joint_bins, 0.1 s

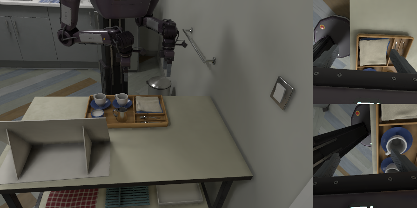R joints -19 11 -42 124 34 -115 -57, 208 -40 193, -31 14 -94, 87 -35 -34, 110. L joints -36 -5 0 134 -33 -91 -82, 285 168 192, 13 -5 -99, 92 -37 14, 110. Torso joints 941. Base. Camera 1216 -442 758, -70 42 -58, 47 88 7

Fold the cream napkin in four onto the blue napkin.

done
